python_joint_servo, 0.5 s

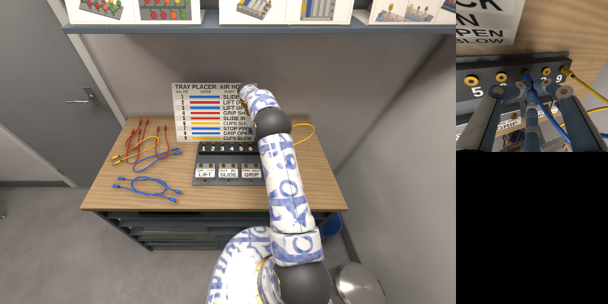R joints -8 58 -2 55 -18 76 130, 649 -6 93, -9 -33 -94, -45 -83 34, 5, tips 0 -10 147, 9 6 148, -9 6 148. Torso joints 594. Base. Head 0 50. Camera 16 151 734, 64 0 -77, 0 -100 0
arm.servo_j([-0.138, 1.017, -0.026, 0.952, -0.313, 1.325, 2.274])
arm.gripper.move(0.005)
arm.move_thumb(0.000, -0.010, 0.147)
arm.move_index(0.009, 0.006, 0.148)
arm.move_middle(-0.009, 0.006, 0.148)
torso.move(0.594)
base.move(0.000, 0.000, 0.000)
head.move(0.000, 0.873)

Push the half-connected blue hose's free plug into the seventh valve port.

arm.servo_j([-0.119, 1.039, 0.016, 0.955, -0.349, 1.308, 2.297])
arm.gripper.move(0.000)
arm.move_thumb(0.000, -0.016, 0.149)
arm.move_index(0.002, -0.001, 0.143)
arm.move_middle(-0.002, -0.002, 0.143)
